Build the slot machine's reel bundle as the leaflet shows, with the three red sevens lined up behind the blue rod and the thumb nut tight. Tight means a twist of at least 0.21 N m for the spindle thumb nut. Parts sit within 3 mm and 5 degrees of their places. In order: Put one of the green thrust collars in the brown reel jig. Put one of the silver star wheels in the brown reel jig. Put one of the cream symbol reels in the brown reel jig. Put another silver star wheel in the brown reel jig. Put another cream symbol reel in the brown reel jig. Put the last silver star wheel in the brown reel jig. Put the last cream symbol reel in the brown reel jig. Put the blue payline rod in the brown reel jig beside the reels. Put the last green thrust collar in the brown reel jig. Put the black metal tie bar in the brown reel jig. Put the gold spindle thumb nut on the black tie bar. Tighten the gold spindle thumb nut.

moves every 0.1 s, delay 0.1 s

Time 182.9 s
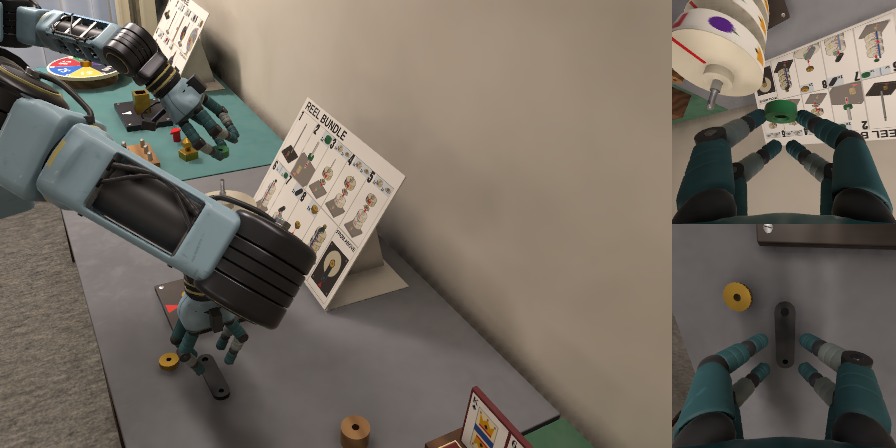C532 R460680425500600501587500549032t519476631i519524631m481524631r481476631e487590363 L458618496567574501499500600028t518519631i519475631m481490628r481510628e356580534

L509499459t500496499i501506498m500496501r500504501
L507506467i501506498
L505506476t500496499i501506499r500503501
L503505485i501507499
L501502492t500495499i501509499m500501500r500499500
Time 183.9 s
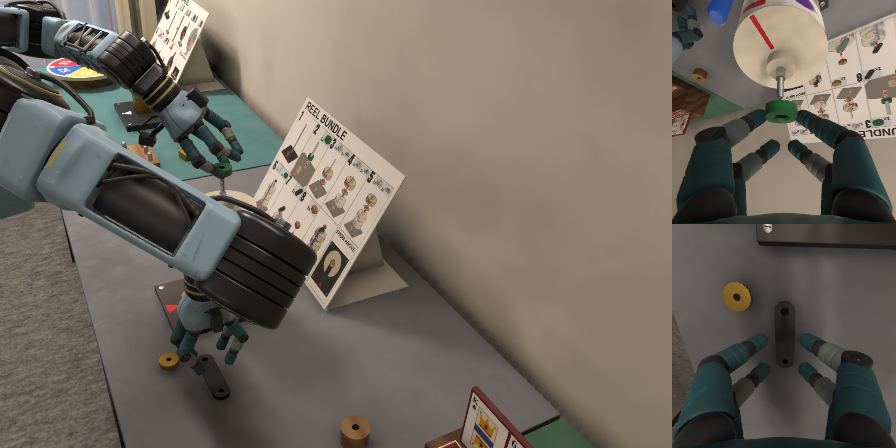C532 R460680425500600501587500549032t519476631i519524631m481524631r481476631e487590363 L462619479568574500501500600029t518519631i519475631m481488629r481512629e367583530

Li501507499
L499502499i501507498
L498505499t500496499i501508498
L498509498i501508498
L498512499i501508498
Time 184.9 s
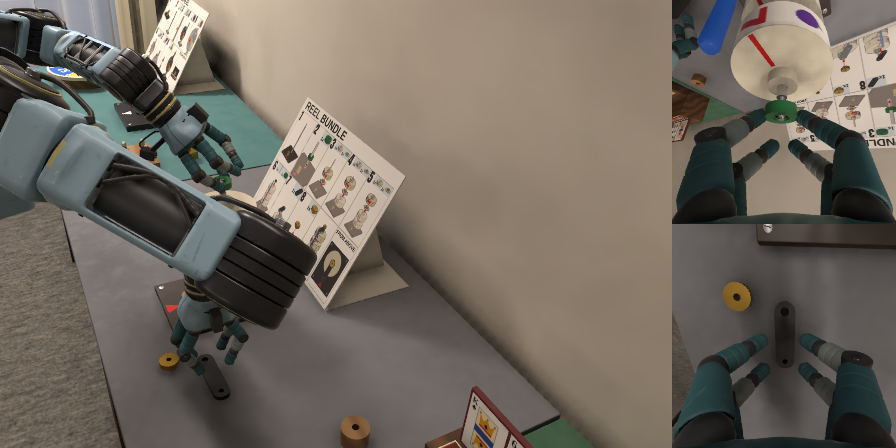C532 R460680425500600501587500549032t519476631i519524631m481524631r481476631e487590363 L462627479568574500501500600029t518519631i519474631m481487630r481513630e366587529

L499509500i502507499
L498507500i502508499
L498506500i502508498
L498506499i502508498
L499506499i502507498
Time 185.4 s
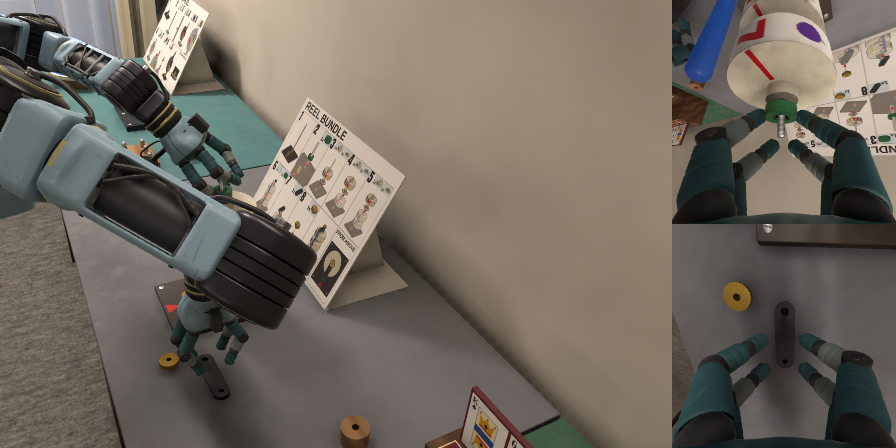C532 R460680425500600501587500549032t519476631i519524631m481524631r481476631e487590363 L462631479568574500501500600029t518519631i519474632m481487630r481513630e366589528

L499505500i502507498
L499504500i502507498
Li502507499
Li502507499
Li502507499
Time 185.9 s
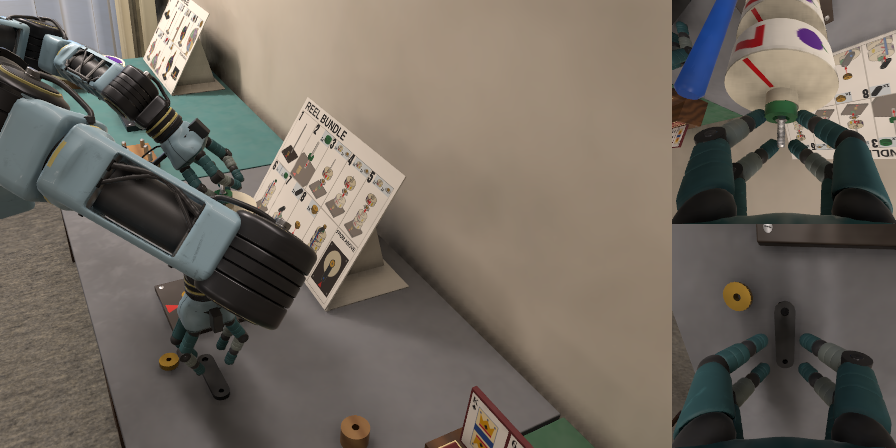C532 R460680425500600501587500549032t519476631i519524631m481524631r481476631e487590363 L462632479568574500501500600029t518519631i519475631m481489629r481511629e366590528

Li502508498m500501499r500499499
Lt500494499i502509498m500502499r500498499
Lt500493498i502511497m500503499r500497499
Lt500497499i501505499m500501500r500499500
Lt500501500i500499500m500499501r500501501
Lt500503500i500497500m500496501r500504501
Lt500504500i500496500m500494501r500506501
Lt500511500i500490500m500484501r500516501
Lt500514500i500487500m500479501r500521501
Li500493500m500482501r500518501
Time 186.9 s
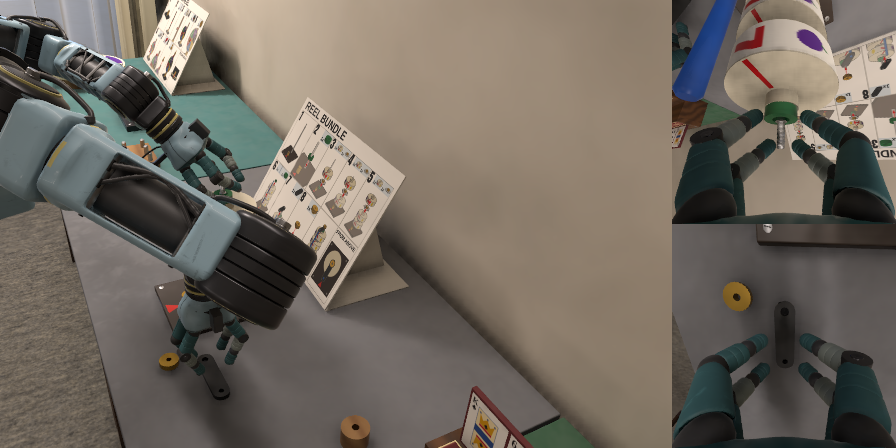C532 R460680425500600501587500549032t519476631i519524631m481524631r481476631e487590363 L462632479567574500501500600047t518530631i519466632m481476631r481523631e366590528

Lm500488500r500512500
Li500501499m500494500r500506500
hold
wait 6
L496497500
L493494500
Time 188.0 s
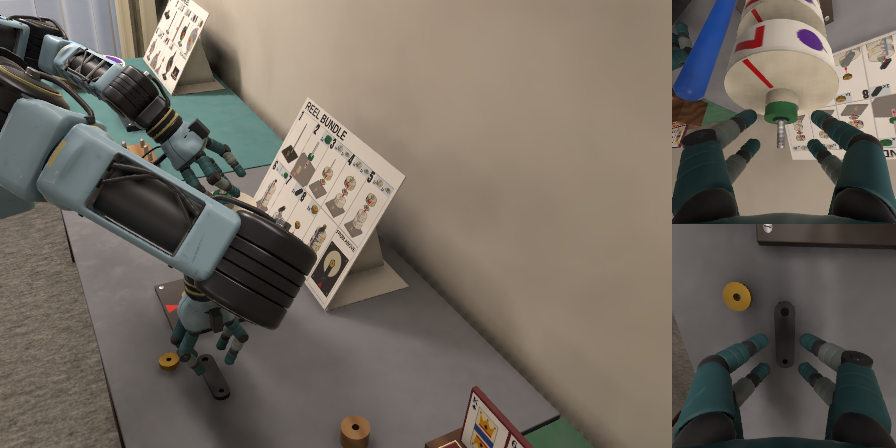C532 R460680425500600501587500549032t519476631i519524631m481524631r481476631e487590363 L462632479568574500501500600056t518536631i519464631m481465631r481535631e365590528

L489489501
L484484502
L479479504
L474475506500501500500
L471476509500504500500
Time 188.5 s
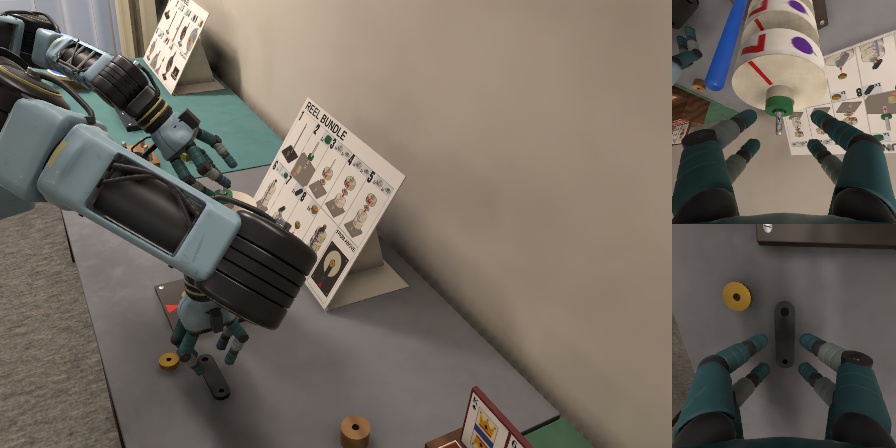C532 R460680425500600501587500549032t519476631i519524631m481524631r481476631e487590363 L455625481568574499501500600056t518536631i519464631m481465631r481535631e360586531

L471480513500509500500e462477510
L473487516500514500500
L475493518500518500500
L477497519500520500500
L479499519500520500500
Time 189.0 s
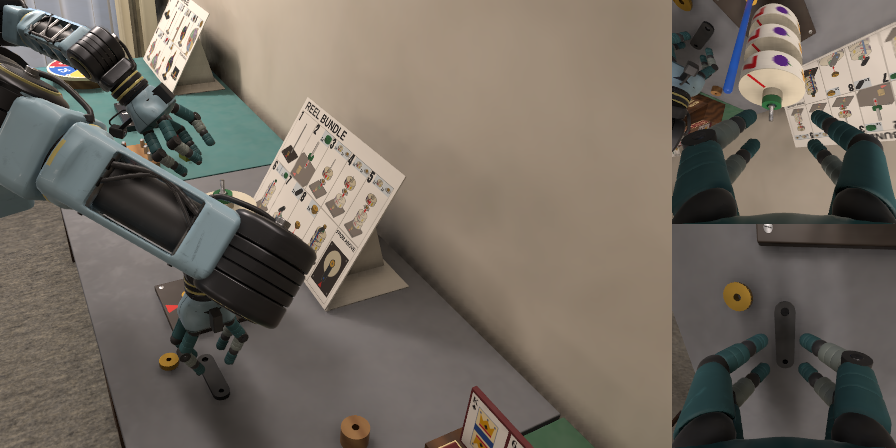C532 R460680425500600501587500549032t519476631i519524631m481524631r481476631e487590363 L445620487566574488518500598056t518536631i519464631m481465631r481535631e342577535

L480501520500520500500
L482504519499520500500
L485506519499520500500
L489508518500521500500
L491511516500521500500
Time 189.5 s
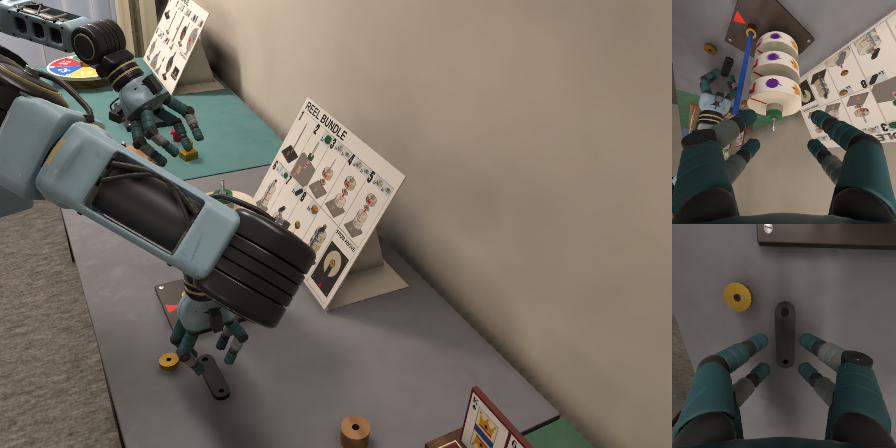C532 R460680425500600501587499549032t519476631i519524631m481524631r481476631e487590363 L437622496559574467549500587056t518536631i519464631m481465631r481535631e331573534

L493514515500521500500
L494515514500520499500
L495516514500520500500
L496516514500520500500
L496516514500520500500
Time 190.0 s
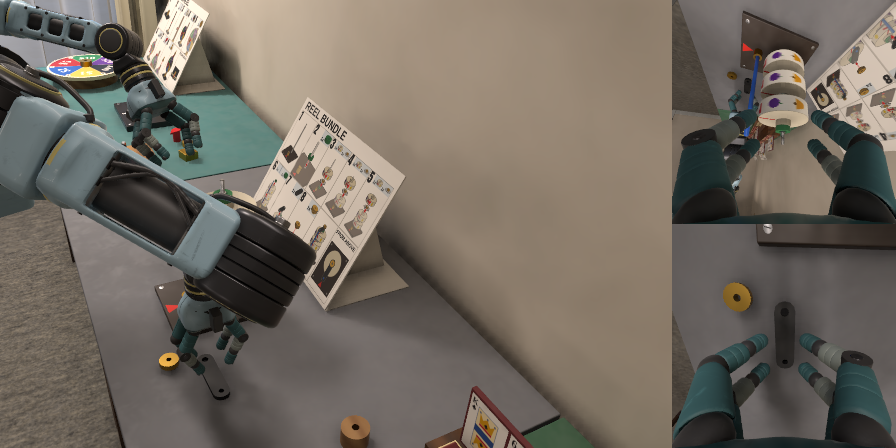C532 R460680425500600501587499549032t519476631i519524631m481524631r481476631e487590363 L434628501547574452571501570056t518536631i519464631m481465631r481535631e333576534

L497514512501517499500
L498510510501513499500
L498506505501508500500
L499502502
hold
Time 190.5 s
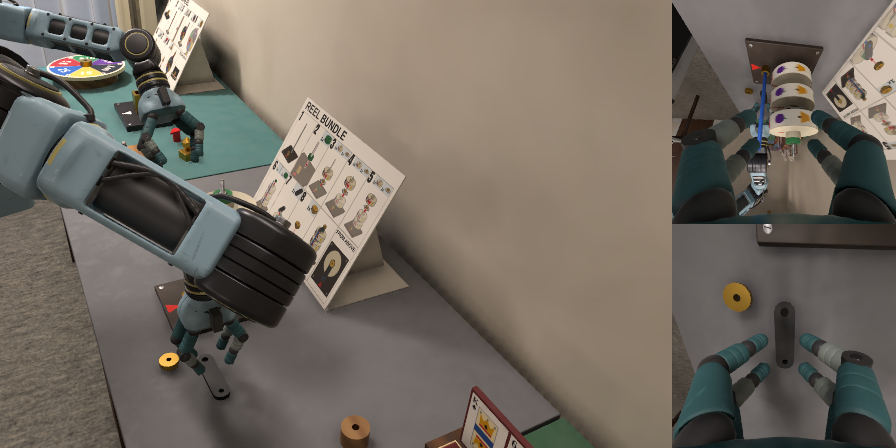C532 R460680425500600501587499549032t519476631i519524631m481524631r481476631e487590363 L434633506537574443584500554056t518536631i519464631m481465631r481535631e338579534

L499500500500500500500
L499500499
hold
Rt500498501i500502501m500502501r500498501
Rt500488503i500512503m500512503r500488503
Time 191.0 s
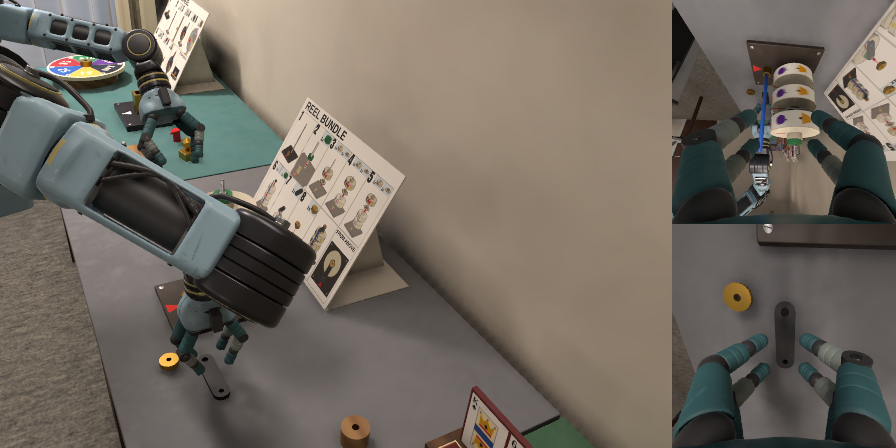C532 R460680425500600501587500549032t519476631i519524631m481524631r481476631e487590363 L434633506536574443584500554056t518536631i519464631m481465631r481535631e338579534

Rt500475503i500527503m500527503r500473503
Rt500466500i500537500m500535500r500463500
Rt500469497i500533497m500532497r500467497
hold
hold
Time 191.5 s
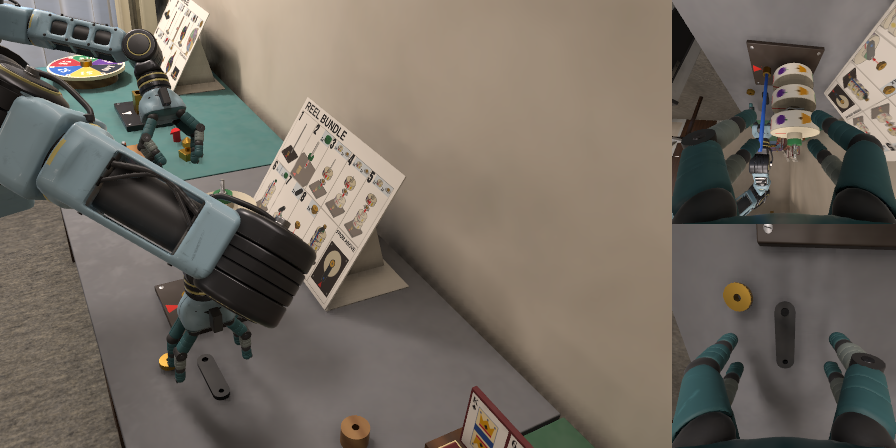C532 R460680425500600501587500549112t519436631i519564631m481563632r481436631e487590363 L434633506536574443584500554056t518536631i519464631m481465631r481535631e338579534

Ri500504499r500496499
Rm500502500
R499500499t500512500i500488500m500488500r500512500
R499502500
R499504501t500511500i500488500m500488500r500512500
R499506501t500511500i500489500m500489500r500511500
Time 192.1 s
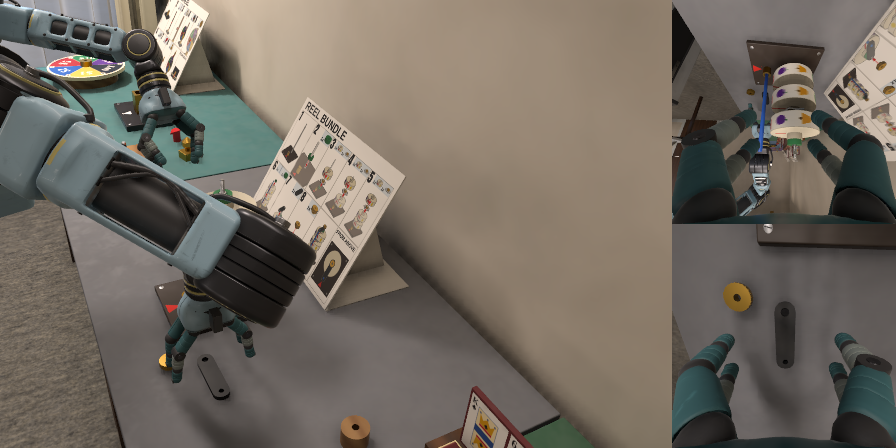C532 R460681425500600501587499549093t519446631i519555631m481554631r481445631e487590363 L434633506536574443584500554056t518536631i519464631m481465631r481535631e338579534

R499507502t500511497i500489499m500489498r500511499
R498508502t500511494i500489495m500489494r500511495
R498509502t500513486i500489489m500488488r500511489
R499508501t500515483i500483482m500483482r500517482
R499507501t500513486i500485484m500486485r500515484
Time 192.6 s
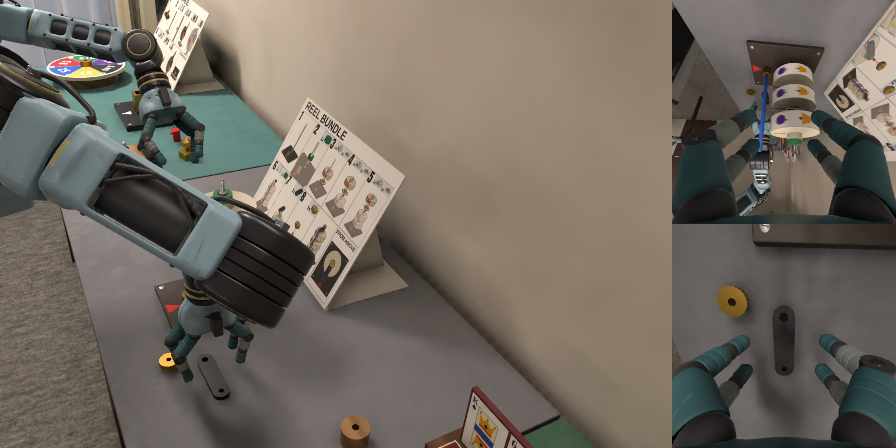C532 R460684427500600501587500549057t519465619i519538623m481537622r481462623e486592365 L434633506536574443584500554056t518536631i519464631m481465631r481535631e338579534

R499506501t500507493i500488488m500489489r500512488
R499504501t500504498i500494498m500494498r500506498
Rt500502498i500498497m500498497r500502497
Rt500505497i500493497m500493497r500507497
Rt500510494i500485491m500485491r500515491
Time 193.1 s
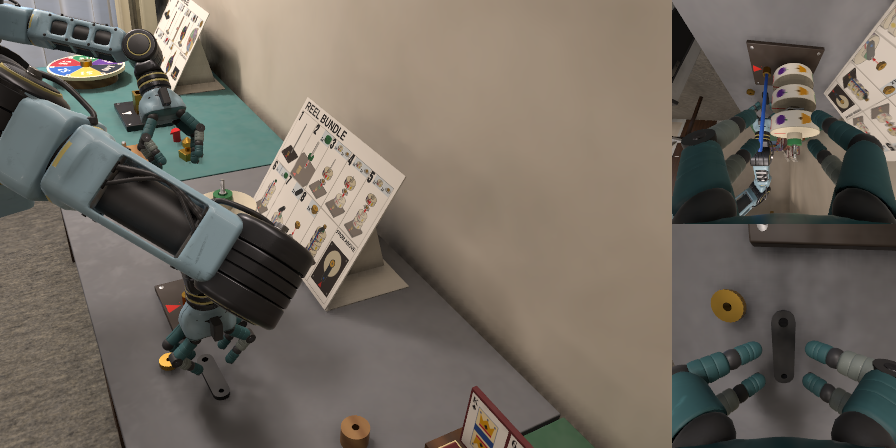C532 R460686427500600501587500549035t519475611i519526612m481525611r481474612e486593366 L434633506536574443584500554056t518536631i519464631m481465631r481535631e338579534

Rt500501499i500498499m500498499r500502499
Rt500496501i500505501m500505501r500495501
Rr500491503
hold
hold
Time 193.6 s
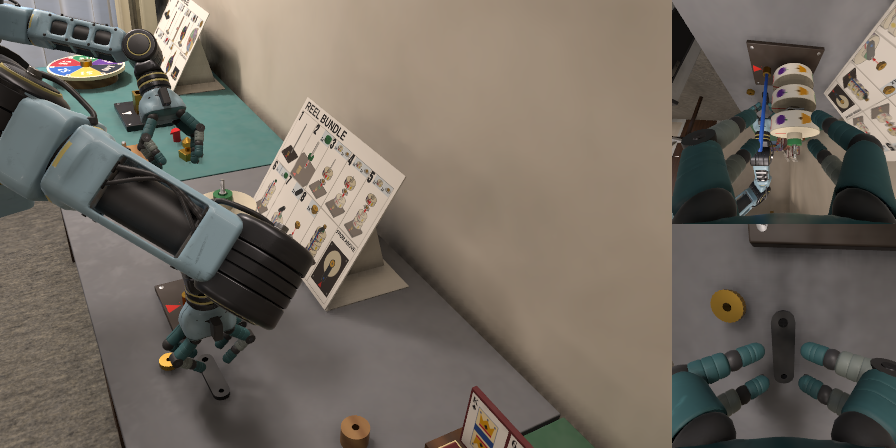C532 R460686427500600501587500549035t519474610i519525611m481525610r481475611e486593366 L434633506536574443584500554056t518536631i519464631m481465631r481535631e338579534

R500501499t500496504i500505504m500505504r500495504
R500503499t500490508i500511508m500511508r500489508
R499506499t500490508m500510508
R499508499
R498509499i500503502
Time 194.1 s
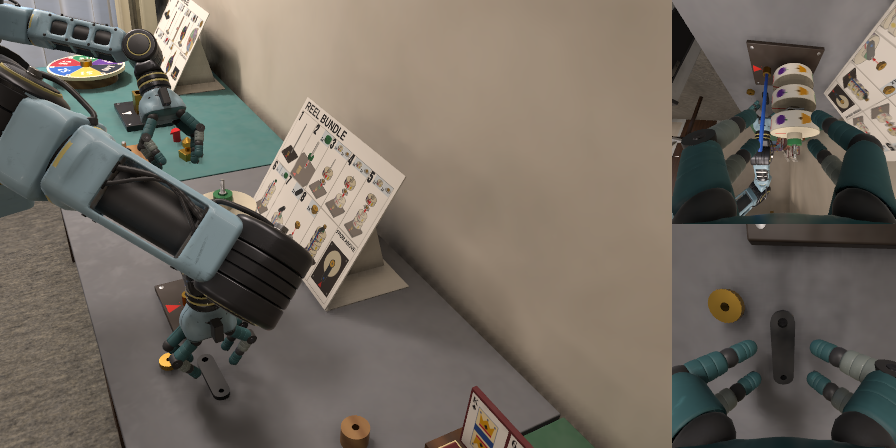C532 R460687427500600501587499549054t519465618i519535618m481535618r481465618e486594366 L434633506536574443584500554056t518536631i519464631m481465631r481535631e338579534

R499509499r500499501
R499507499
R500505499
R500503499
hold
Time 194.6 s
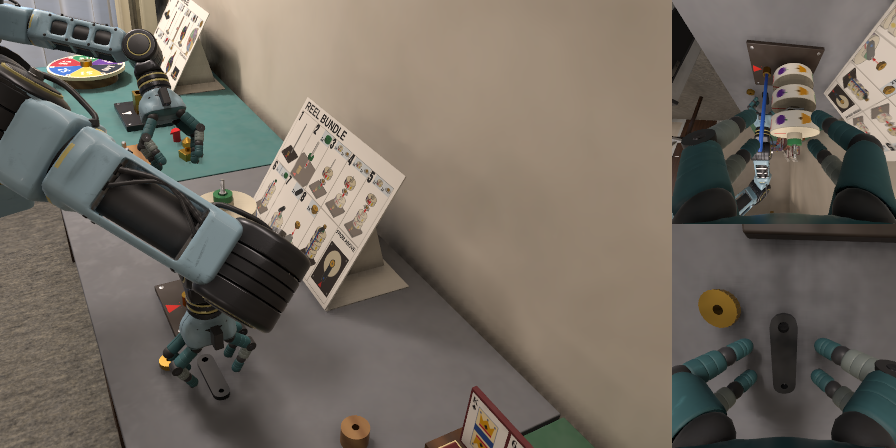C532 R460691427500600501587500549057t519463619i519537619m481536619r481463619e485595367 L434633506536574443584500554056t518536631i519464631m481465631r481535631e338579534

hold
hold
Rt500508494i500492494m500492494r500508494
R499500499
R499501500
R499503500t500501499i500499500m500500499r500501500
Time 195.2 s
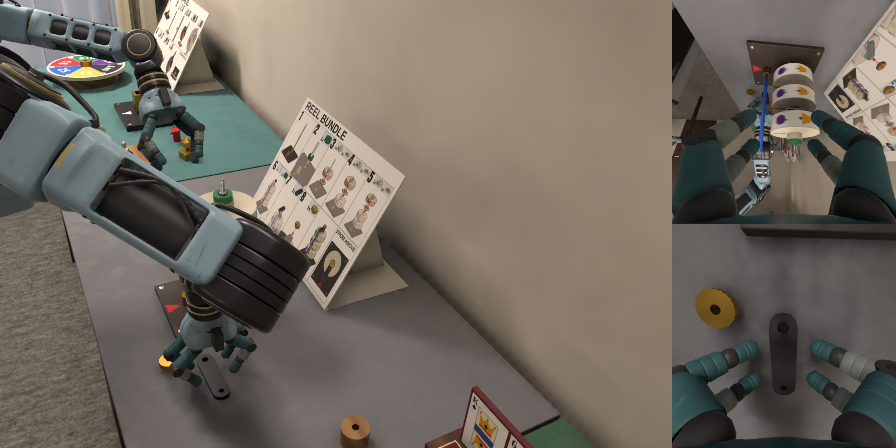C532 R460691427500600501587500549042t519471613i519529614m481529614r481471614e485596367 L434633506536574443584500554056t518536631i519464631m481465631r481535631e338579534

R499504500t500505498i500493498m500494498r500507498
R500504499t500502498i500498498m500498498r500502498
Rt500505498i500492497m500492497r500508497
Rt500499500i500501499m500500499r500499499
R499500499t500499500
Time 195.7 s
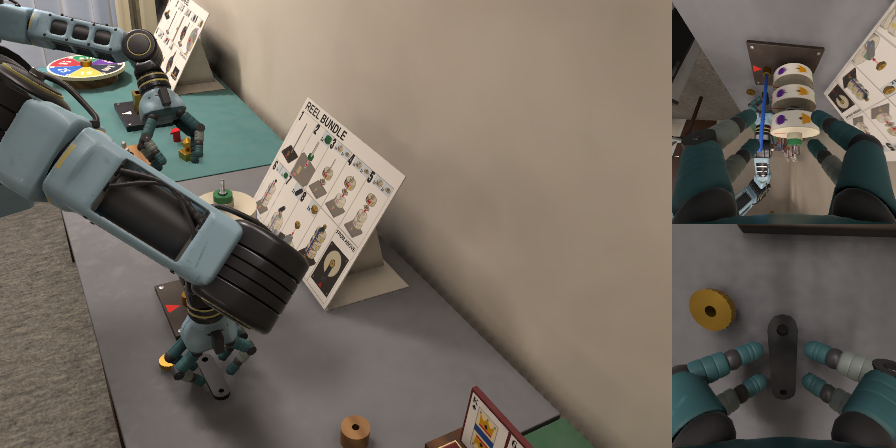C532 R460693427500600501587500549033t519475611i519524612m481524611r481476612e485596368 L434633506536574443584500554056t518536631i519464631m481465631r481535631e338579534

Ri500503500m500503500r500497500
hold
hold
R499502499
R499504499
R499506499
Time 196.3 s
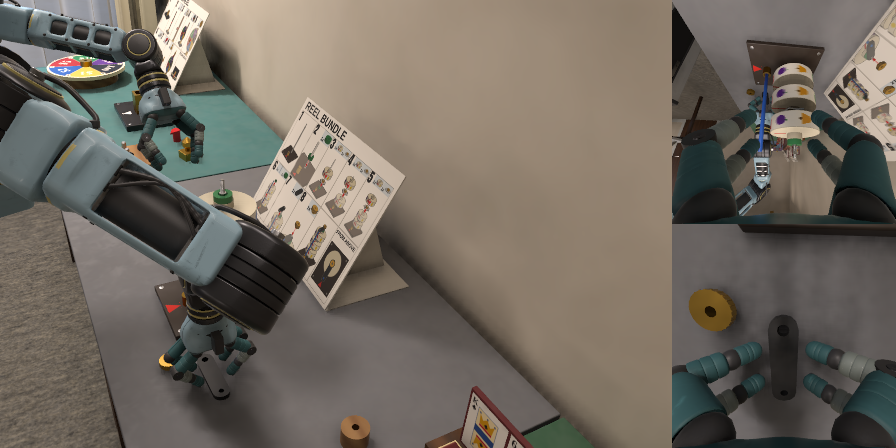C532 R460693427500600501587500549038t519473612i519527612m481527612r481473612e485597368 L434633506536574443584500554056t518536631i519464631m481465631r481535631e338579534

R499506499
R499504500
R499503500
hold
hold
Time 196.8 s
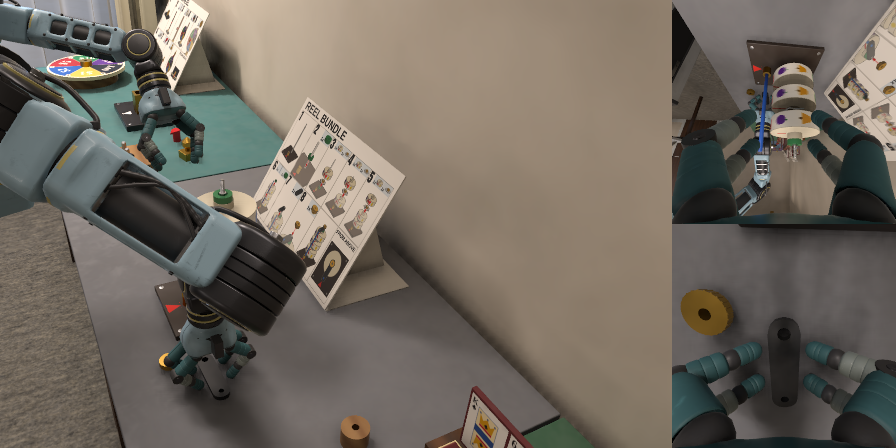C532 R460695427500600501587499549038t519473611i519527611m481527611r481473611e484597368 L433633506536574443584500554056t518536631i519464631m481465631r481535631e338579534

hold
Rt500503498i500497498m500497498r500503498
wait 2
Rt500503499i500496499m500496499r500503499
Rt500504499i500496499m500496499r500504499 L499499499
Rt500505500i500495500m500495500r500505500
